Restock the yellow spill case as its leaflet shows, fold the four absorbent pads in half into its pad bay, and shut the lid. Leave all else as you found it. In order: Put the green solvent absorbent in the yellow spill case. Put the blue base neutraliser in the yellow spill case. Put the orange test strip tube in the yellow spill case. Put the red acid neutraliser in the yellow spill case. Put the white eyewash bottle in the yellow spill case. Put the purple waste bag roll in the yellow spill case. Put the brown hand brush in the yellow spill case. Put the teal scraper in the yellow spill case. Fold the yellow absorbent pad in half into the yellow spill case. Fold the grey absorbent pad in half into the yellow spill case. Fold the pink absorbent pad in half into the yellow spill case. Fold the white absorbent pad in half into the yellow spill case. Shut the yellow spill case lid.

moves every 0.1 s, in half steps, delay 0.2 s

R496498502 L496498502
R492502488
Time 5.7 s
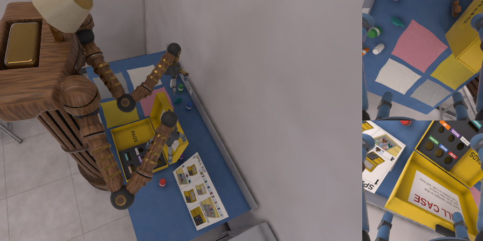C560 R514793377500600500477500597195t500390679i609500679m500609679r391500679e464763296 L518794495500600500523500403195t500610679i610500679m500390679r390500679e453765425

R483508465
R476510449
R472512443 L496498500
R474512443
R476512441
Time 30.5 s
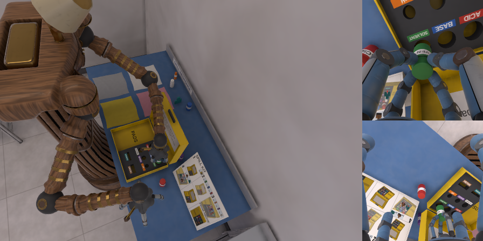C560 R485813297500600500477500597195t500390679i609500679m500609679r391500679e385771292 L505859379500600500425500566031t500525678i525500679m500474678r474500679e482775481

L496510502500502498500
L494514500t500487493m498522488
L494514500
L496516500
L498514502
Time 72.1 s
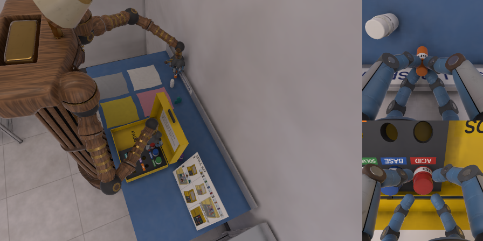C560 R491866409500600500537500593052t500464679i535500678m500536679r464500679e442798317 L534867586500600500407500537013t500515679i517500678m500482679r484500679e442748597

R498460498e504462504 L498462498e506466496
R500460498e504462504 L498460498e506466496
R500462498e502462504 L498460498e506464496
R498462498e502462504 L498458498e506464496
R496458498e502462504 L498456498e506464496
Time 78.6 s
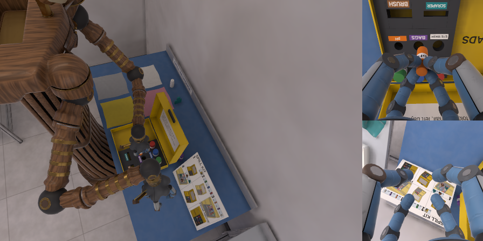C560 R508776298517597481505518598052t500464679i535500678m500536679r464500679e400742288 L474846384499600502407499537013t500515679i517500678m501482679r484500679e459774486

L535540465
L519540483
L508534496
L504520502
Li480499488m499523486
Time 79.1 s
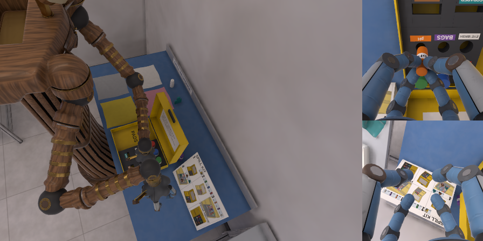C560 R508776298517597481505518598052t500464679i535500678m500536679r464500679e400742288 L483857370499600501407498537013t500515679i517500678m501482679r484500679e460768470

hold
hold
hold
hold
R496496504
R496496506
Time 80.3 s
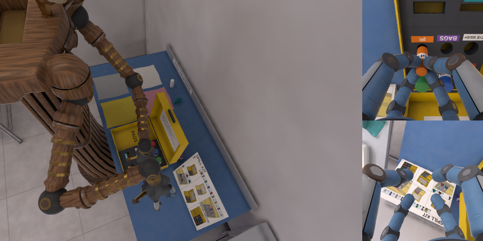C560 R508776299517597481505518598052t500464679i535500678m500536679r464500679e400742288 L484860370500600500407500537013t500515679i517500678m501482679r484500679e459769470

L496514500
L496514500
L496516500e502494488
L498516502
L500516502
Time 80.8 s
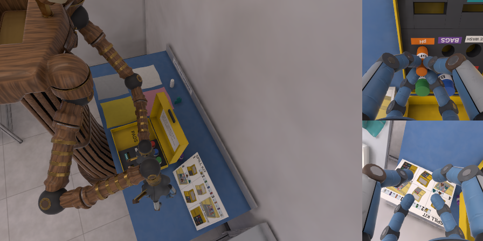C560 R508776299517597481505518598052t500464679i535500678m500536679r464500679e400742288 L484863370500600500407500537013t500515679i517500678m501482679r484500679e458769469

L496524504
L494530504t500486492i479500488r522501487
L492536504
L490542502
L486546503
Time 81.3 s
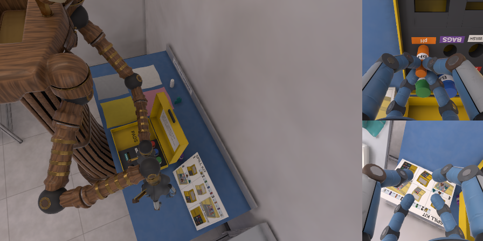C560 R508775299517597481505518598052t500464679i535500678m500536679r464500679e400742288 L485865370501600500407501537013t500513677i516498677m500480679r483499679e458769468

L484542503
hold
Lt500486492i481500488m501524486r523500486
hold
Lt500489494i485499491m501518490r517500490
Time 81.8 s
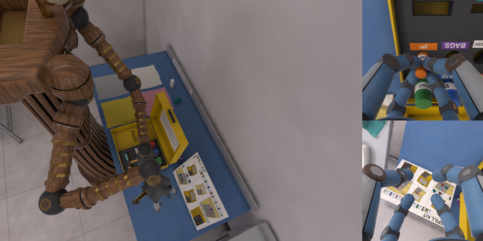C560 R508776298517597481505518598052t500464679i535500678m500536679r464500679e400742288 L484872370500600501407500537013t500513677i516499678m499480680r483500679e456770466

Lt500496498i495500497m500506497r506500497
Lt500501500i501500500m500499500r499500500
Lt500501500i501500500m500499500r499500500
L498498502t500502500i501500500m500499500r498500500
Lt500502499i502500499m500499499r498500499
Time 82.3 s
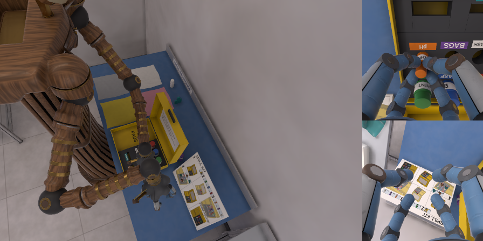C560 R508776299517597481505518598052t500464679i535500678m500536679r464500679e400742288 L484871370500600500407500537017t500514678i517499679m499478680r481500680e456770466

Lt500507499i505500499m500496499r495500499
Lt500512500i511500500m501491498r491500499
Lt500511501i509501501m501494499r492500500
hold
hold
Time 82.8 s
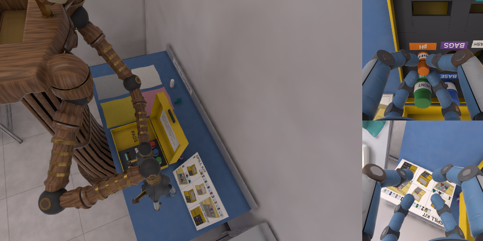C560 R508776299517597481505518598052t500464679i535500678m500536679r464500679e400742288 L484871370500600500407500537032t500524678i524499678m499473679r475500678e456770467

hold
L496476502
L496454502
L492436510
L483430523e517498535
L470436543i501500500e512508554
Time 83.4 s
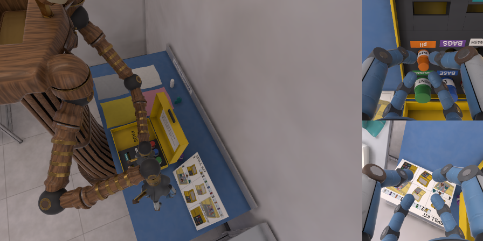C560 R508776299517597481505518598052t500464679i535500678m500536679r464500679e400742288 L484867370500600500407500537038t500528678i528500678m500471679r471500679e457770469

L458448562
L453462574
L453474578
L455482582e479528571
L457486586e475526573
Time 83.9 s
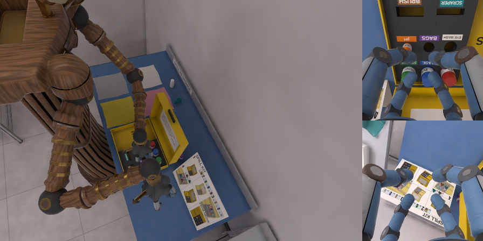C560 R508776299517597481505518598052t500464679i535500678m500536679r464500679e400742288 L476851382501600499407501537038t500528678i529500679m500471679r471500679e458775486

L459490588e469526573
L459492590e465524573
L461494590e483506577
L461496590e503490580
L462500592e497488580
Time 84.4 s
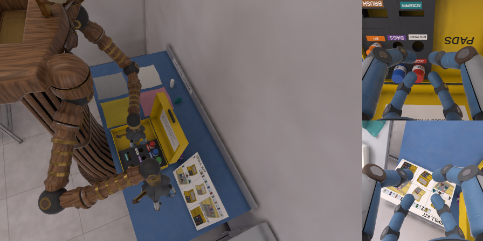C560 R508776299517597481505518598052t500464679i535500678m500536679r464500679e400742288 L465847405501600498407501537038t500528678i529500679m500471679r471500679e448784509

L461502590e485494579
L461498590e483490577
L461496590t500501500
L465496589
L470496593t500503500i502500500m500498500r498500500
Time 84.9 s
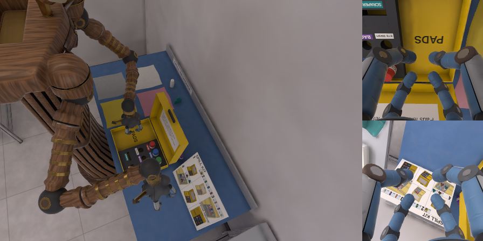C560 R508776299517597481505518598052t500464679i535500678m500536679r464500679e400742288 L455846429501600499407502537038t500528678i529500679m500471679r471500679e445782533

L480496597
L488496599t500503500i504500500m500497500r496500500
L494496598t500503500m500497500
L496496598t500503500i504500500m500497500r496500500e487444587
L496496598t500503500i503500500m500496500r497500500
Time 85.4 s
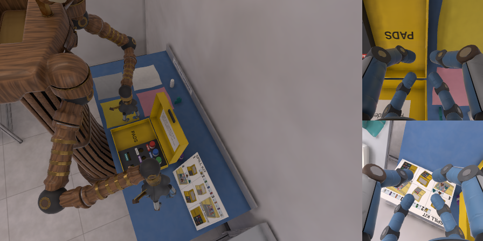C560 R508776299517597481505518598052t500464679i535500678m500536679r464500679e400742288 L449845454501600499407501537043t500531678i531500679m500469679r469500679e439773558

L498496596t500503500i504500500r496500500
L502494594t500503500m500496500r496500500
L510496594i503500500
L526498591
L539500585
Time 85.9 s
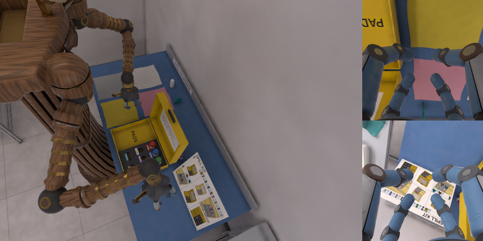C560 R508776299517597481505518598052t500464679i535500678m500536679r464500679e400742288 L449844480501600500407501537052t500536678i536500678m500464679r464500679e433757581

L553502578
L561502572
L563502570
L563502570e503456522
L563504570e503458520
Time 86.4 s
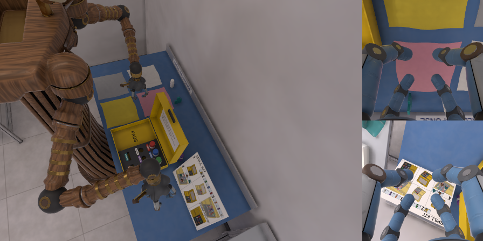C560 R508776299517597481505518598052t500464679i535500678m500536679r464500679e400742288 L461844502500600500407500537055t500537678i538500679m500462679r462500679e427742595

L563504570e503464516
L561504570e503468514
L561504568
L561502570
L561502570
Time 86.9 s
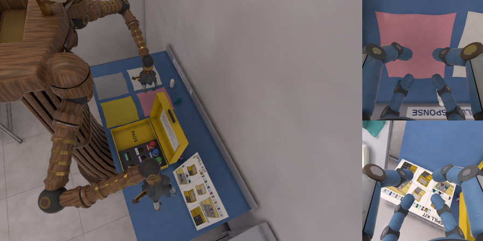C560 R508776299517597481505518598052t500464679i535500678m500536679r464500679e400742289 L479846520500600500407500537055t500537678i538500679m500462679r462500679e428732600

L563504568
L563504566e516482499
L563502566e518480499
L563500568
L563504568
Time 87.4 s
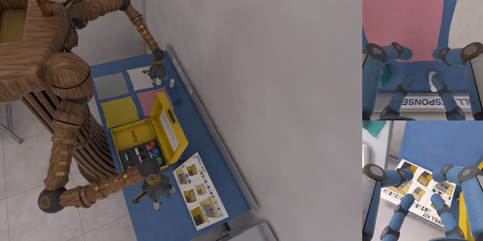C560 R508776299517597481505518598052t500464679i535500678m500536679r464500679e400742288 L496847539500600500407500537055t500537678i538500679m500462679r462500679e430726601

L565510566
L566524559e533512479
L564538550e541522470
L555546536e539530466
L543546524
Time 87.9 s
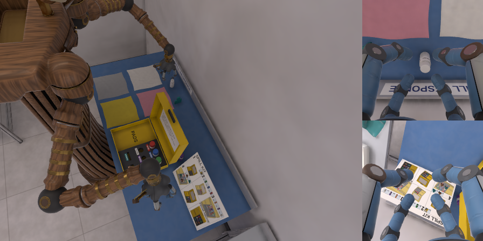C560 R508776299517597481505518598052t500464679i535500678m500536679r464500679e400742289 L515850556499600500407500537055t500537678i538500679m500462679r462500679e436726599

L531540517
L520532511
L510518506
hold
hold
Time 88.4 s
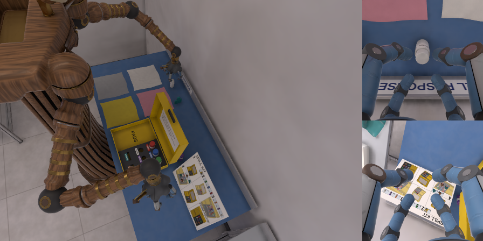C560 R508776299517597481505518598052t500464679i535500678m500536679r464500679e400742289 L527861563499600499407500537055t500537678i538500679m500462679r462500679e444733591

hold
L496512500
L496524500
L496534498
L496538500
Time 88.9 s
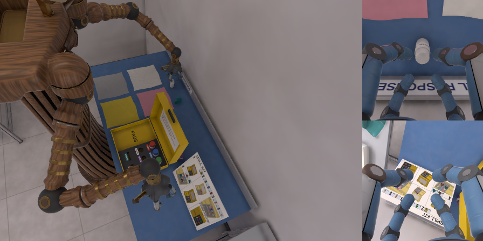C560 R508776299517597481505518598052t500464679i535500678m500536679r464500679e400742289 L527863563500600500407500537055t500537678i538500679m500462679r462500679e444735590

L496534500e507516484
L496524500
L498512500
hold
hold
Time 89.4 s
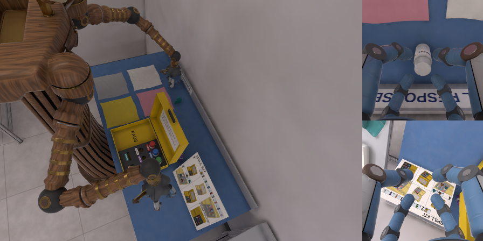C560 R508776299517597481505518598052t500464679i535500678m500536679r464500679e400742289 L527872563500600500407500537055t500537678i538500679m500462679r462500679e445740586

L496498502t500498500i498500500m500502500r503500500
Lt500496500i496500500m500504500r505500500
hold
Lt500496500i496500500m500504500r505500500
Lt500496500i496500500m500504500r505500500
Lt500496500i496500500m500504500r505500500
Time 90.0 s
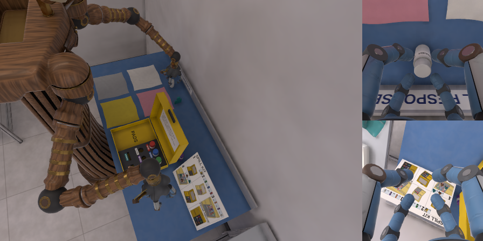C560 R508776299517597481505518598052t500464679i535500678m500536679r464500679e400742289 L526873563500600500407500537049t500534678i535500679m500465679r466500679e445740586

Lt500496500i496500500m500505500r505500500
Lt500496500i496500500m500505500r505500500
Lt500496500i496500500m500505500r505500500
Lt500496500i495500500m500505500r505500500
Lt500496501i495500500m500505500r505500500
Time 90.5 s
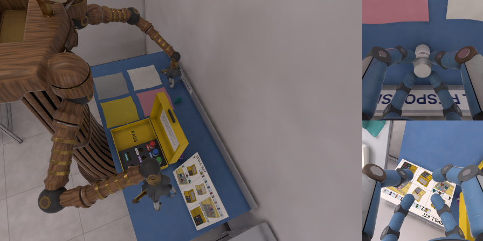C560 R508776299517597481505518598052t500464679i535500678m500536679r464500679e400742289 L526873563500600500407500537037t500528678i529500679m500471679r473500679e445740586

Lt500496501i495500500m500505500r506500500
Lt500496500i495500500m500505500r506500500
Lt500498499i498500499m500502499r503500499
Lt500493496i491500495m500510495r510500494
Lt500488493i483500490m500518490r518500489
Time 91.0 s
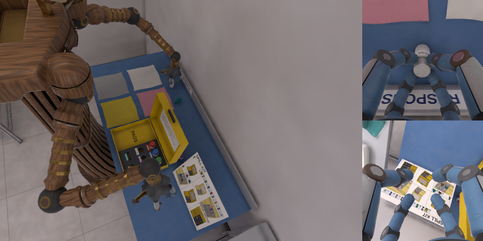C560 R508776299517597481505518598052t500464679i535500678m500536679r464500679e400742289 L526872563500600500407500537027t500523680i524500679m500477680r478500680e445740586

Lt500485491i478500487m500522487r523500486
Lt500488493i482500490m500518489r519501489
Lt500491495i486500493m500515492r515501492
hold
hold
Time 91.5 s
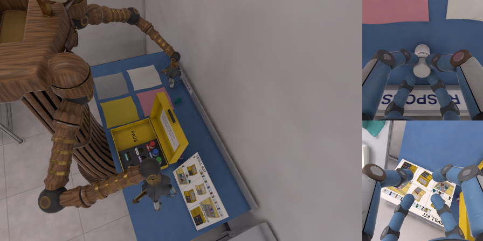C560 R508776299517597481505518598052t500464679i535500678m500536679r464500679e400742289 L526873563500600500407500537023t500521678i523500678m500478678r480500679e445740586

L498478500
L496456498
L486438493t500489495i484499492r516500491
L473432483e485456533
L459434468t500488494i482499491m500517491r518500490e481456533
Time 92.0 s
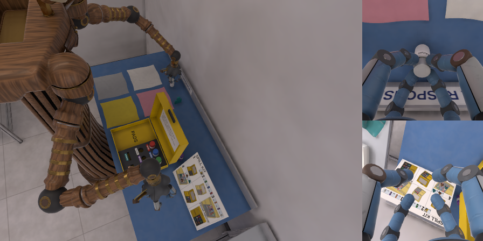C560 R508776299517597481505518598052t500464679i535500678m500536679r464500679e400742289 L526868562500600500407500537024t500522678i523501678m500478678r480500679e444738588

L446442454t500487493i480499489m500520489r521500488e475462531
L438452448t500486492i479499488m499521488r522501487e473472527
L436456444e477478521
L434460443e481482517
L432464445e481486515
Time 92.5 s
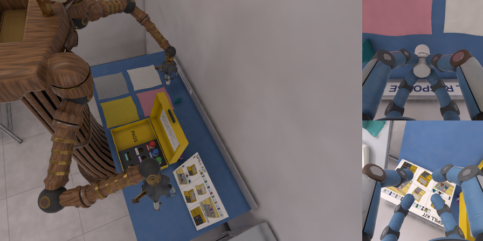C560 R508776299517597481505518598052t500464679i535500678m500536679r464500679e400742289 L515852553501600501407501537023t500521678i523500678m500478678r480500679e437727598

L430472441e482494511
L429480437e486502507
L427492435e490512500
L427500435e492520496
L429500435e494524494
